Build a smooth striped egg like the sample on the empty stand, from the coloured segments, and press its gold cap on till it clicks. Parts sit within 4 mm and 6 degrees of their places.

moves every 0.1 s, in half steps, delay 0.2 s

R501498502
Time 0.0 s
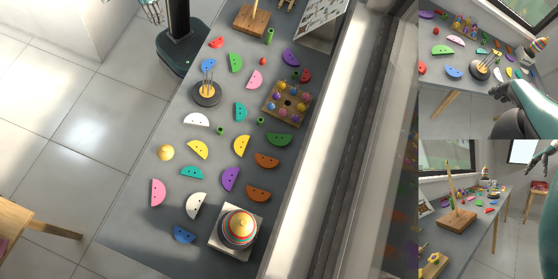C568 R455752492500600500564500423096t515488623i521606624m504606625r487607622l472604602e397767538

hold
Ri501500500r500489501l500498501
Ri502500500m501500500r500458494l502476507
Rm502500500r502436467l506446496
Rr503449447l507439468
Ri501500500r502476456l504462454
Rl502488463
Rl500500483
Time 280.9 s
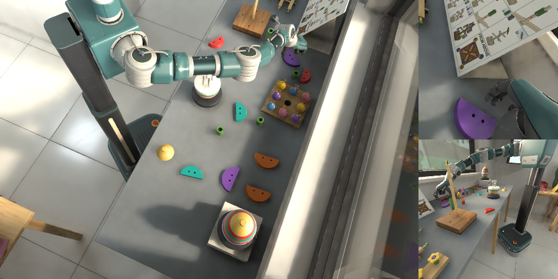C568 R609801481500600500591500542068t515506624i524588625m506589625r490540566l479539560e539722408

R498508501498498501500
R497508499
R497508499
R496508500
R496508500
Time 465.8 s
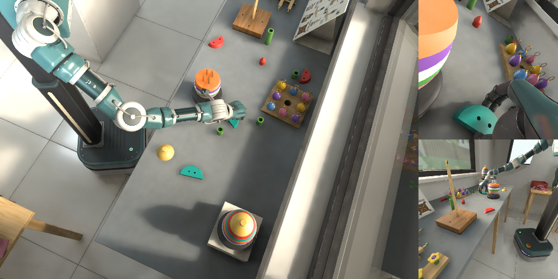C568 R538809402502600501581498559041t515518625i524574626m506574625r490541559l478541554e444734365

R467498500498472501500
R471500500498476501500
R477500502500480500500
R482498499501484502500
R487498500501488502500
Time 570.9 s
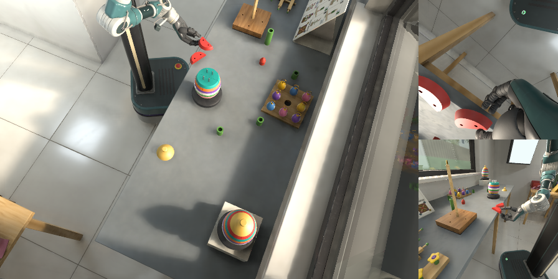C568 R501812507593504462496600501032t515523624i524570625m506570625r490540566l479539560e419744472

R508502498
R504500500
R503500501
R503500501
R503500501
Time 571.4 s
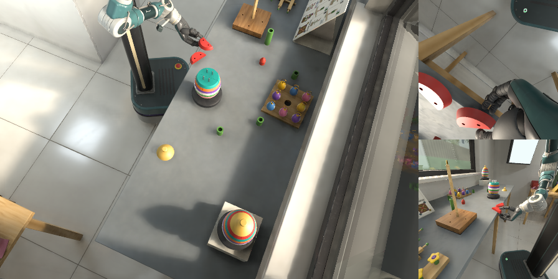C568 R503812506593504462496600501032t515523624i524570625m506570625r490540566l479539560e420744472

R503500501
hold
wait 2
Rt500505500i500495500m500496500
hold
Rt500505500i500495500m500496500
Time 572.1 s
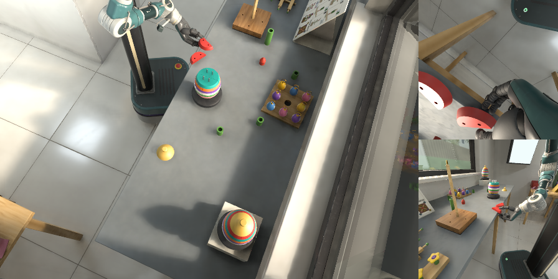C568 R504812506593504462496600501032t515523624i524570625m506570625r490540566l479539560e421744472

Rt500505500i500494500m500496500
Rt500504500i500495500m500496500
Rt500504500i500494500m500496500
Rt500504500i500494500m500495500
Rt500505500i500494500m500495500
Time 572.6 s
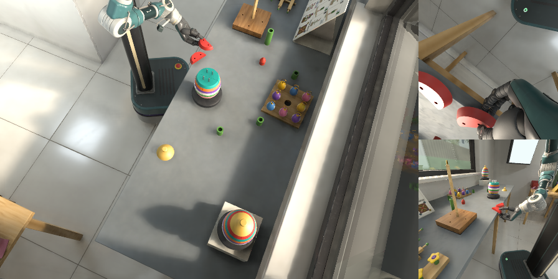C568 R504812506593504462496600501017t515531624i524562626m506564625r490540566l479539560e421744472

Rt500500499i500499500m500495500
Rt500499499m500495500
Rt500507498i499495498m500499499
Rt501516496i498491497m500497498r500501498l500500498
Rt502524493i498488496m500494496r500500497l501500497
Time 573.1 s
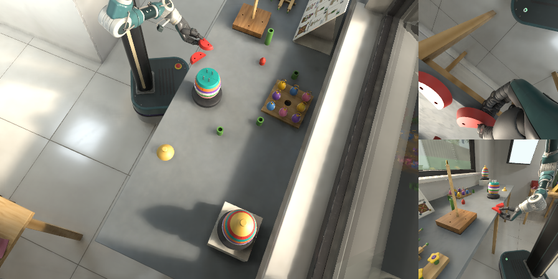C568 R504812506593504462496600501012t515531624i524558626m506558626r490540566l479539560e420744472

Rt503524492i498488496m499491496r500500497
Ri498487495m499491495r500500497l501501497
Rt503522492i497487495r500500497
Rr500500497l500500498
Rr500500497l500500498
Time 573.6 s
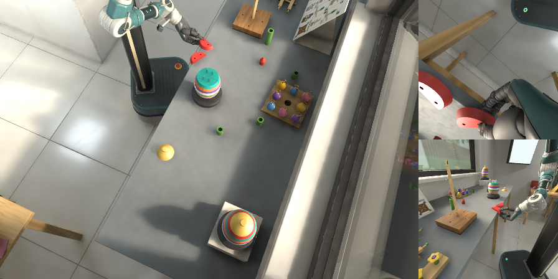C568 R504812506593504462496600501009t515534624i525557626m506558625r490540563l479540557e420744472

hold
Rm500491496r500501497l500501498
R501500502
hold
Rr500501498l500501498
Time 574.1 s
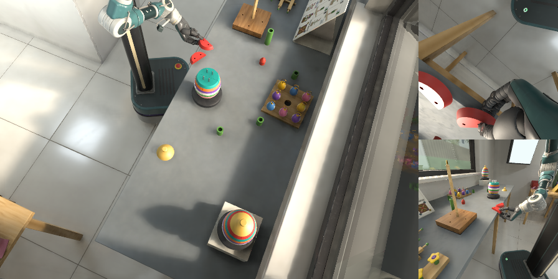C568 R504812506593504462496600501009t515534624i524557626m507558625r490541558l479541553e420744472

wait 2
R500488500r499502499
R500472500
R501454502
R504442500500502500500
R515436495503508507500
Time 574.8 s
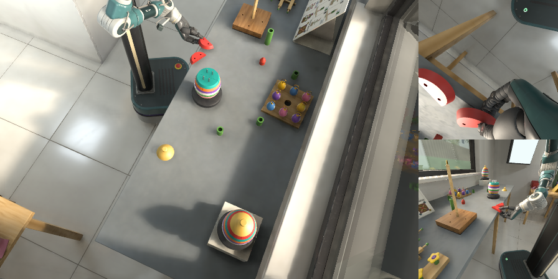C568 R503810506593504462496600501009t515534624i524557626m507558625r490543556l478542551e419744471

R527438488507514516500
R536450483510518522500
R542464481512520525500
R544474480513522525500
R541478479515524524500
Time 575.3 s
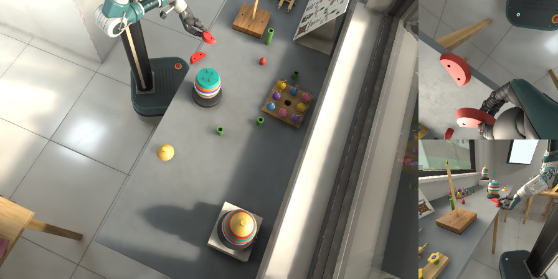C568 R508794503588516455485599507009t515534624i524557626m507558625r490543556l478542551e417742470

R538478478517526523500e545528526
R538478478516526521500t504522492i497487495e561528509
R537476479516528517500e570526503
R537474479516530515500e572524500
R533476481516530515500e567520511
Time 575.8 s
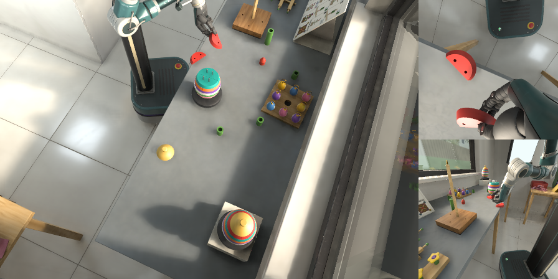C568 R518789496569542442468591527009t515534624i524557626m507558625r490543556l478542551e429750476

R531476481515530513500e564516510
R529478482514532511500e563512504
R528480480513534509500e562508496
R526480479514534507500e556504497
R524480480514534507500e548504504
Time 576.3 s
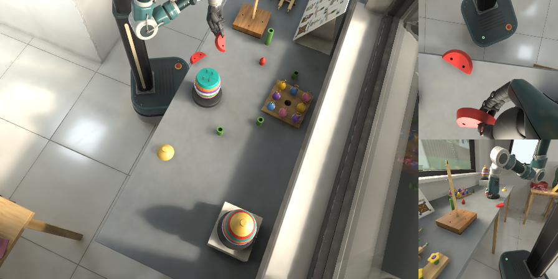C568 R526783490545559433468581549009t515534624i524557626m507558625r490543556l478542551e447755478

R522480481513534505500e547500496
R523480483512534503500e557486446
R519482480512534503500e558474416
R516482477512536501500e548472427
R513480481511536499500e536476448
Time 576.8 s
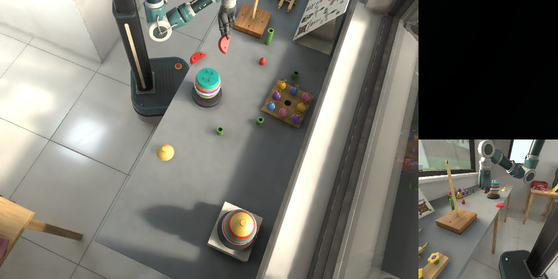C568 R533778485519570431483571568009t515534624i524557626m507558625r490543556l478542551e462754473

R511478482509536500500e528478461
R510478482506536499500e522480466
R509478481505536498500t505522492e518480468
R508476479505536498500e515480469
R503476479504536498500e513480470
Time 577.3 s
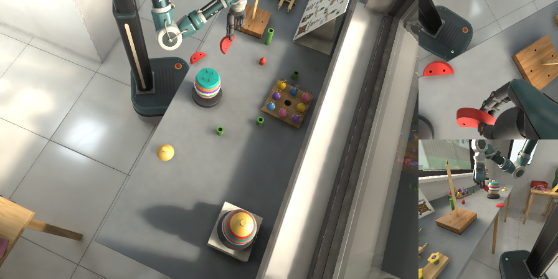C568 R536773479495576436507565576009t515534624i524557626m507558625r490543556l478542551e472748459

R503474479504536498500e511480471
R503474479504536498500e507482473
R503474477504536498500e505482473
R501474478504536498500e503482472
R500472476503536497500e501480473
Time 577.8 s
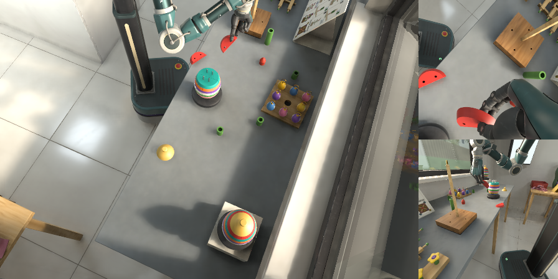C568 R537767473475579444534561572009t516534625i524557626m507558625r490543556l478542551e475743451

R500472476501536497500e499480474
R497474475501538497500e497478470
R496476473501538497500e493472461
R495476474501536497500e491464456
R495476474502536499500e489458452
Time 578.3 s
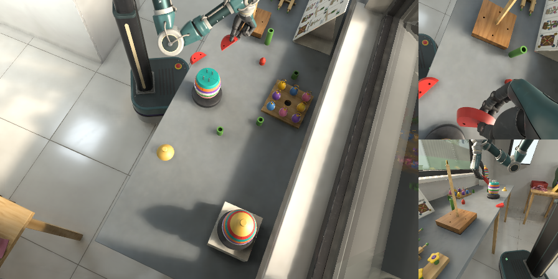C568 R537760466460581458558558557009t516534625i524557626m507558625r490543556l478542551e475737444

R495476474502536499500e487454453
R493478475499536498500e484452455
R492480473499538498500e479452455
R489484472499538498500e477450455
R488486473500536500500e474446457
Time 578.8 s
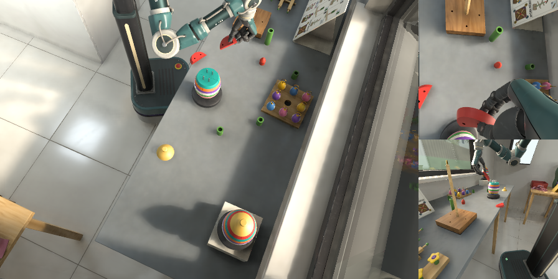C568 R535753458449582476576557531009t516534625i524557626m507558625r490543556l478542551e471724429

R488484473500536500500e474444461
R486486469500536500500e473442464
R485488467500536500500e472444467
R482488466499538503500e472456478
R482488466500538504500e473480490
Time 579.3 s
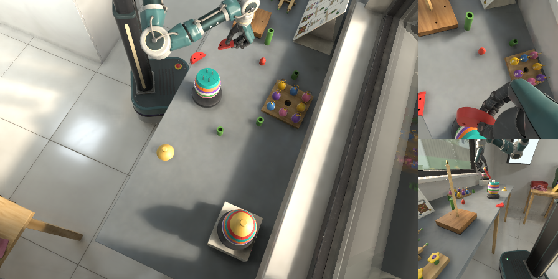C568 R532750450444582495582557503009t516534625i524557626m507558625r490543556l478542551e464708419

R482488464500536504500e473482493
R478490462501536506500e473484493
R478490462501536506500e473482493
R477490464501536506500e474490496
R479490463502534508500e478494499
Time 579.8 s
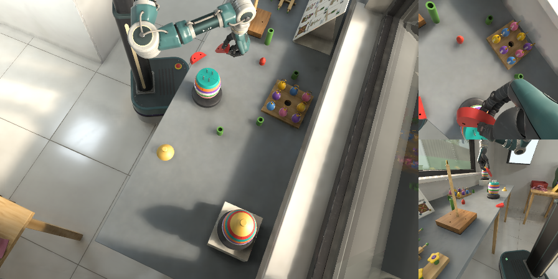C568 R528747442442580514577559477009t516534625i524557626m507558625r490543556l478542551e458704417

R479494463502534508500e479490497
R480494465503536507500e479486497
R479494468504536509500e480484496
R480496472506534508500e484492499
R480498476506534508500e484492499
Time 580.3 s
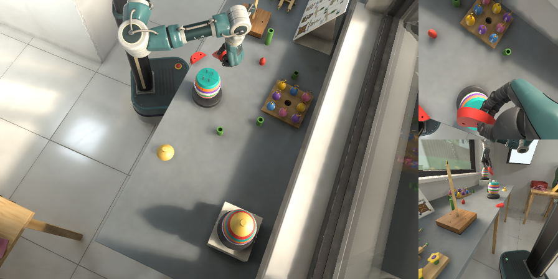C568 R523745432446576536561565455009t516534625i524557626m507558625r490543556l478542551e452701416

R482500480506534508500e484488499
R484502485509534509500e487496500
R485504487510534508500e490506502
R485506487513534509500
R484508490515532509500
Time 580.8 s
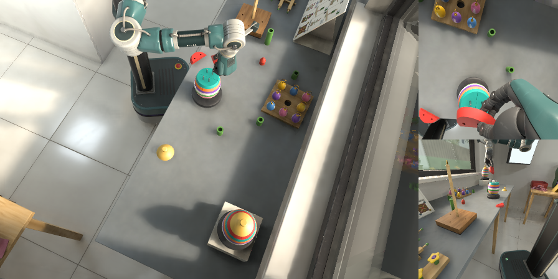C568 R518745426455569557538573443009t516534625i524557626m507558625r490543556l478542551e447699416

R485512491517530508500t503522492e486502504
R485514491517530508500e485492500
R485516491519530507500e486500502
R485520491520530506500e488514508
R484524494522528505500e491518509
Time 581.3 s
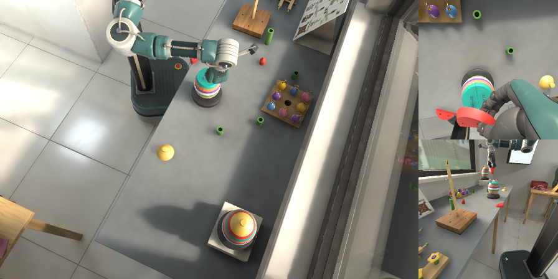C568 R515747423471556578515583446009t516534625i524557626m507558625r490543556l478542551e443701417

R485532496526524504500
R489538496528522503500
R493542499526514504500
R496544502521506503500e523504496
R499540503514502502500e524490491
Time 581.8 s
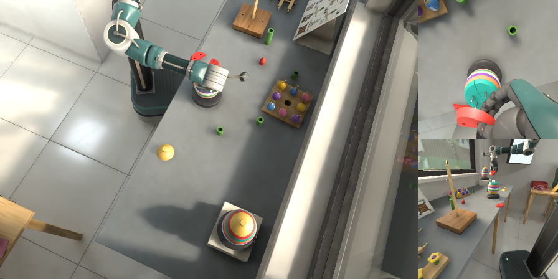C568 R512755421492532594499595468009t516534625i524557626m507558625r490543556l478542551e441707420

R500532500507500501500e521492493
R498516501e513498499
R499504503e506500499
hold
hold
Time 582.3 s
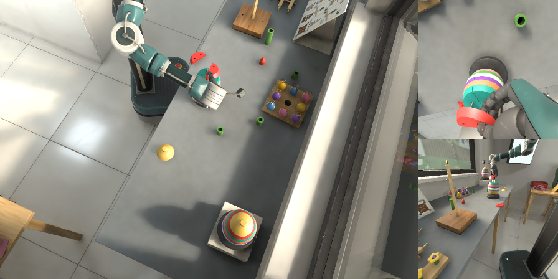C568 R512763421493522597497597477009t516534625i524557626m507558625r490543556l478542551e445706419

hold
hold
R497496503
hold
hold
hold
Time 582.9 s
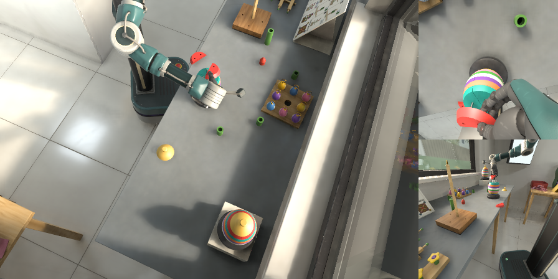C568 R512763421493523597497597477009t516534625i524557626m507558625r490543556l478542551e445706419

R499500503502500499500
R497504503503502497500
R495508502505502496500
R495510502505500496500
R496510502503500497500
